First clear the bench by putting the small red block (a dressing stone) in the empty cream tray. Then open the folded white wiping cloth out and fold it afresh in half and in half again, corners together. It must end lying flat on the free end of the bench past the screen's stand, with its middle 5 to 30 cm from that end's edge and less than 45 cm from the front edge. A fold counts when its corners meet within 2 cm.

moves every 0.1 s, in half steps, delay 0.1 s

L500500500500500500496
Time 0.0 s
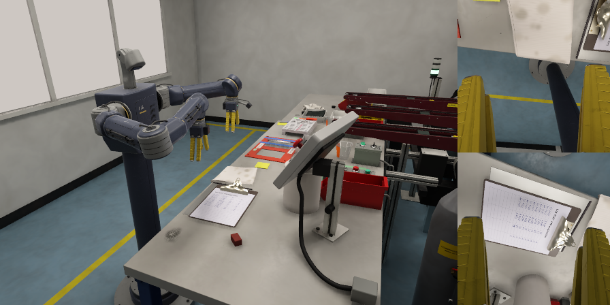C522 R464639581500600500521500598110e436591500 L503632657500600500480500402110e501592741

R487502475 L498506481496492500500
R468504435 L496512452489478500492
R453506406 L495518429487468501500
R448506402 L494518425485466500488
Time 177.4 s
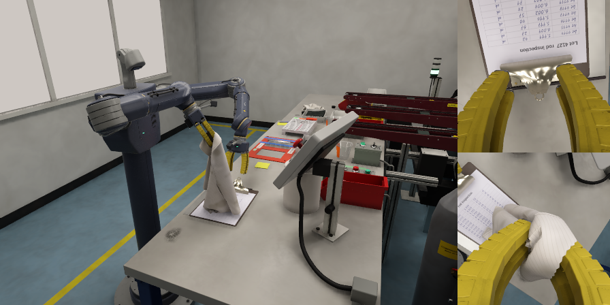C522 R482613549554583485516472405001e404563486 L506671603487595472410500543057e510586700

R486526467
R491516481
R496506494
hold
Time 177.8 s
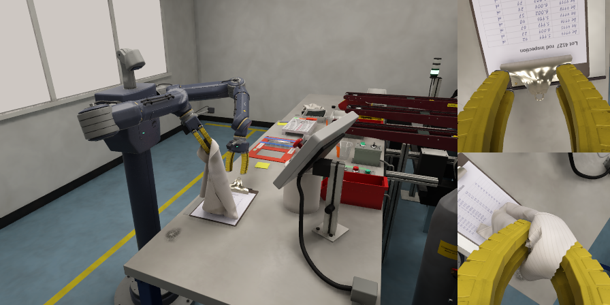C522 R480618544554583485516472405001e398568482 L506671603487595472410500543057e510586700

hold
hold
hold
hold
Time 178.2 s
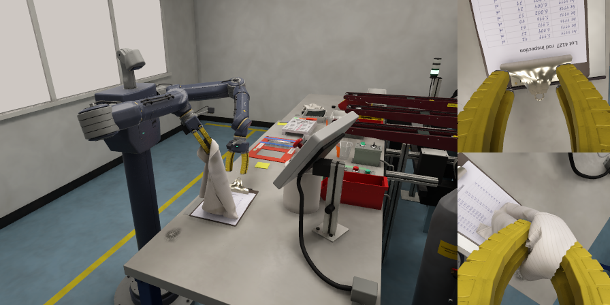C522 R480618544554583485516472405001e398568482 L506671603487595472410500543057e510586700

hold
hold
hold
hold
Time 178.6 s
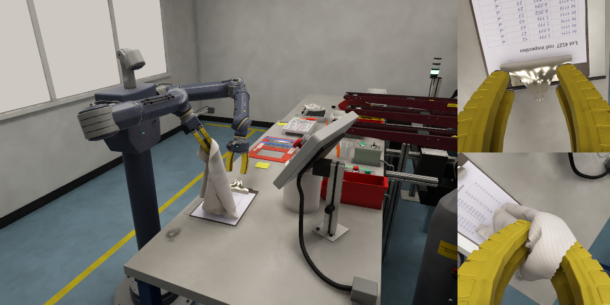C522 R480618544554583485516472405001e398568482 L506671603487595472410500543057e510586700

hold
hold
hold
hold
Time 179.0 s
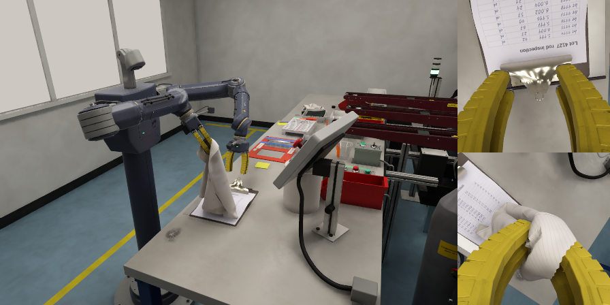C522 R480618544554583485516472405001e398568482 L506671603487595472410500543057e510586700

hold
hold
hold
hold
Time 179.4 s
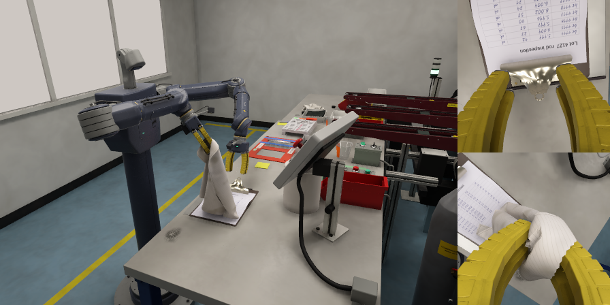C522 R480618544554583485516472405001e398568482 L506671603487595472410500543057e510586700

hold
hold
hold
hold
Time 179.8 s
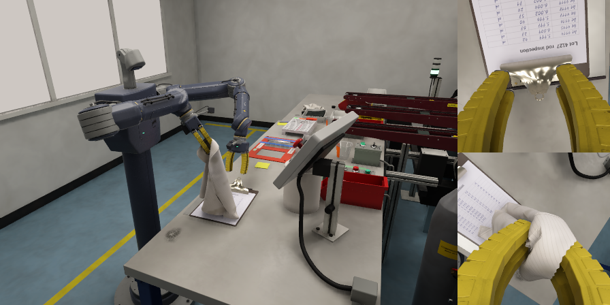C522 R480618544554583485516472405001e398568482 L506671603487595472410500543057e510586700

hold
hold
hold
hold
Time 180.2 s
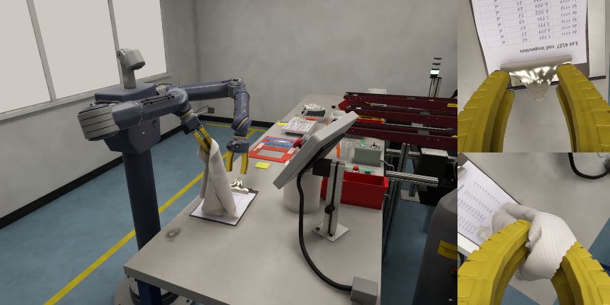C522 R480618544554583485516472405001e398568482 L506671603487595472410500543057e510586700

hold
hold
hold
hold
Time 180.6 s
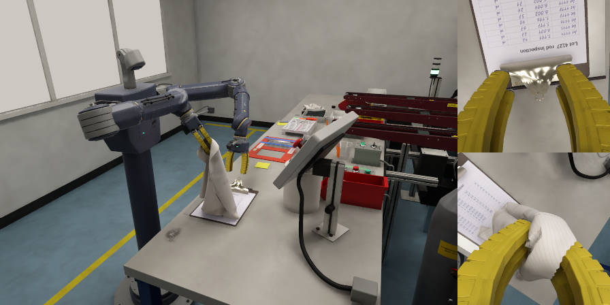C522 R480618544554583485516472405001e398568482 L506671603487595472410500543057e510586700

hold
hold
hold
hold
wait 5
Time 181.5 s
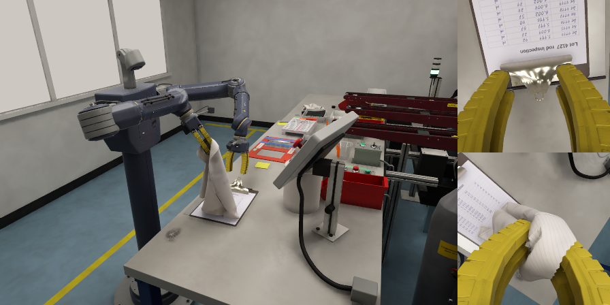C522 R480618544554583485516472405001e398568482 L506671603487595472410500543057e510586700

hold
hold
R498496495492488503500
R495490491485476504500
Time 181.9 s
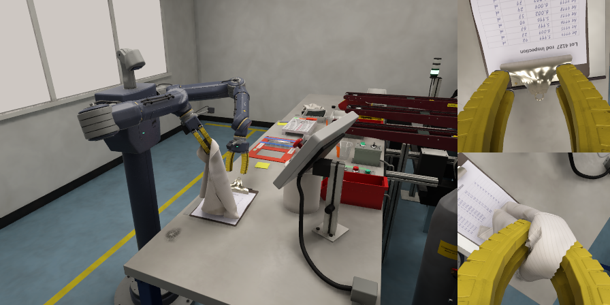C522 R480618544554583485516472405001e398568482 L506671603487595472410500543057e510586700

R493488490482472505500
R493490490480470506500
R493490490480470506500
R493490490482472505500
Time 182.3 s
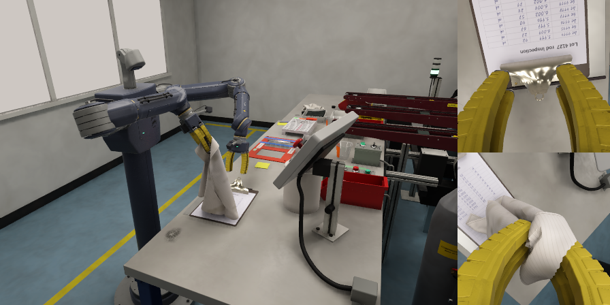C522 R479616542554583485536461415001e395565482 L506671603487595472410500543057e510586700

R493488490482472505500
R493488490480472504500e480482500
R492490490480472504500
R492490490481470507500
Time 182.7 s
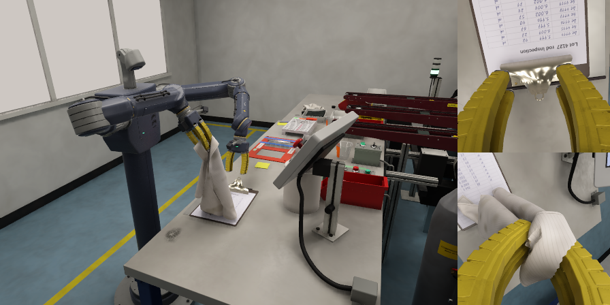C522 R477613540554583485554452431001e391563482 L506671603487595472410500543057e510586700

R493490490481470507500
R494490493482474505500
R495492496488484503500
hold
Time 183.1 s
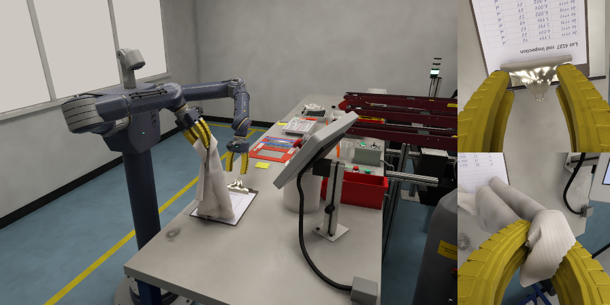C522 R476611538554583485569446451001e388561481 L506671603487595472410500543057e510586700

R501500498500500500500
hold
R500500500
hold
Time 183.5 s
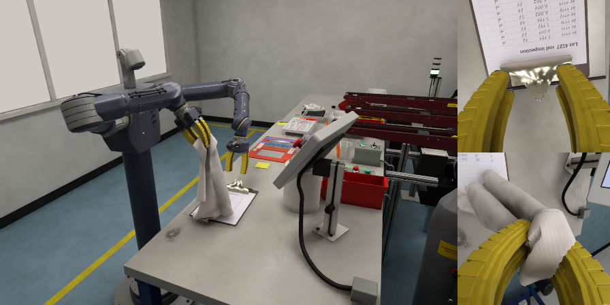C522 R476611537554583485570446453001e387560481 L506671603487595472410500543057e510586700

hold
hold
hold
hold
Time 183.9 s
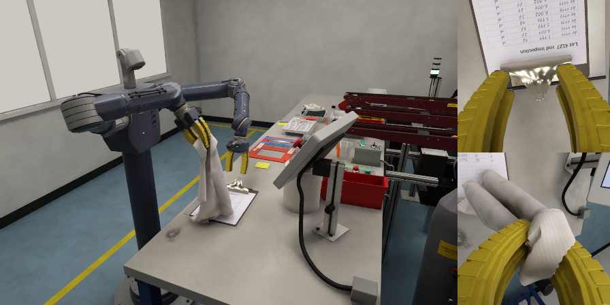C522 R476611538554583485570446453001e387560481 L506671603487595472410500543057e510586700

hold
hold
hold
hold
hold
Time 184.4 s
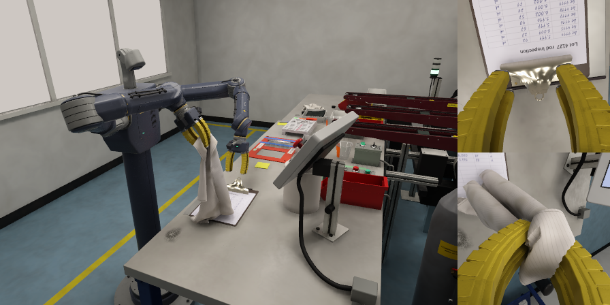C522 R476611538554583485570446453001e387560481 L506671603487595472410500543057e510586700

hold
hold
hold
hold
hold
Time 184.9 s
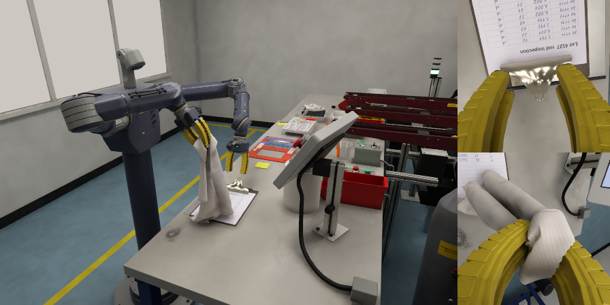C522 R476611538554583485570446453001e387560481 L506671603487595472410500543057e510586700

hold
hold
hold
hold
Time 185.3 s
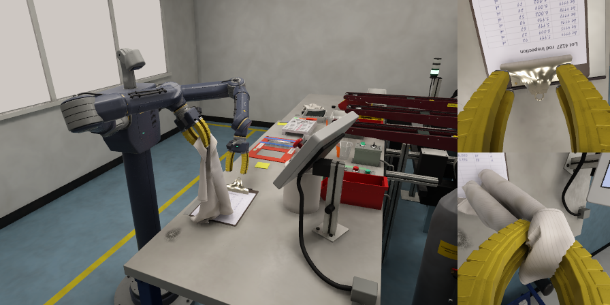C522 R476611538554583485570446453001e387560481 L506671603487595472410500543057e510586700

hold
hold
hold
hold
hold
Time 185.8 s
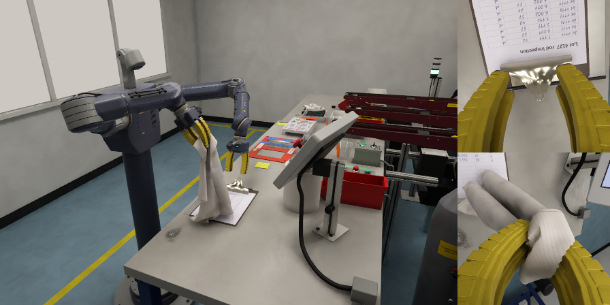C522 R476611538554583485570446453001e387560481 L506671603487595472410500543057e510586700

hold
hold
hold
hold
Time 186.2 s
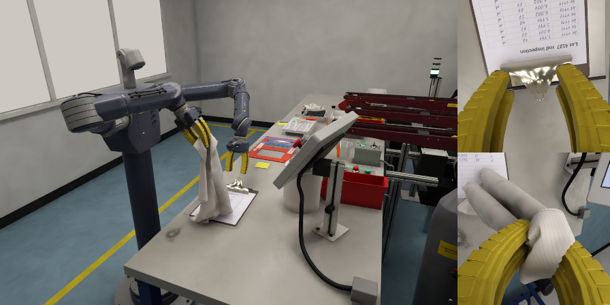C522 R476611538554583485570446453001e387560481 L506671603487595472410500543057e510586700

hold
hold
hold
hold
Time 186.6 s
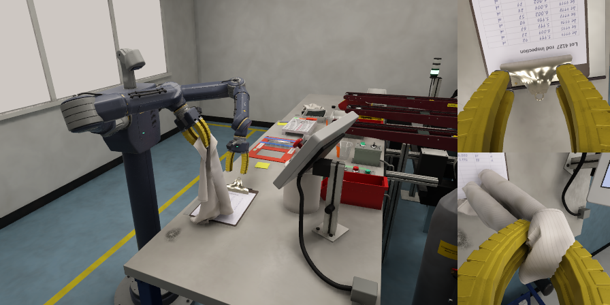C522 R476611538554583485570446453001e387560481 L506671603487595472410500543057e510586700

hold
hold
hold
hold
hold
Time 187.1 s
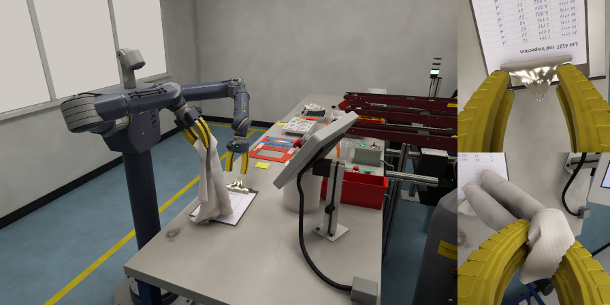C522 R476611538554583485570446453001e387560481 L506671603487595472410500543057e510586700

R512466508507510494500 L497486501490490502500
R524432515513520491500 L494474504481480502503
R528418521516524490500 L492470507476474504500e495492559
R529420518516524490500 L492470503474474504505e493496558
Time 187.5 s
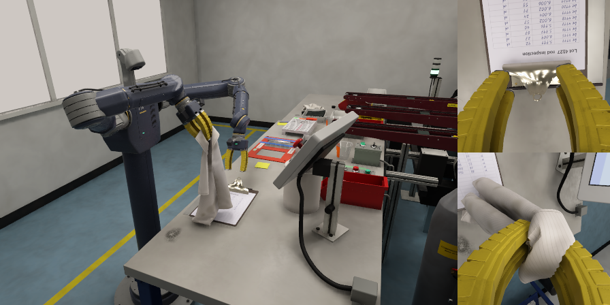C522 R479601540556581485563446444001e389558483 L505668603489592463406503534057e510586705

R528420515516524490500 L493470501474474504500
R529418518516524490500 L493470506476476504507
R529422518516524490500 L493470506476476504500
R532424517514522489500e520458529 L494470504477476503500
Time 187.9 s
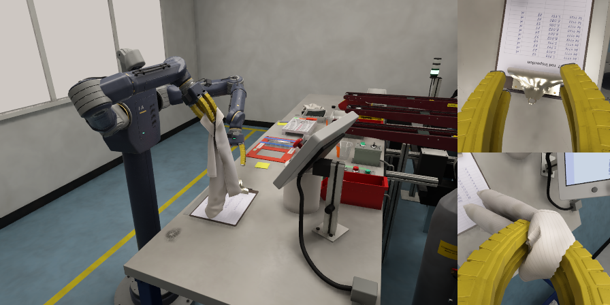C522 R485584543559579484547450427001e393550487 L503661604495584445401504515066e508585717

R533424519512520488500 L494470504475474502500
R535426520511516490500 L492470503474474504503
R537430519509514489500 L493470501474476504500
R539434520508512488500 L494472499475476502500
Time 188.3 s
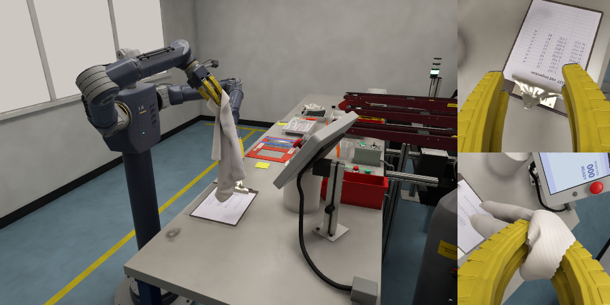C522 R492568547563576483533455417001e398542494 L502655605506572431400503495071e506589727

R541436521507510490500 L493476492475476497500
R543436522507508490500 L492480483475478493500
R543438522505508489500 L493484473474480490500
R543438522505508489500 L492486465475480488500
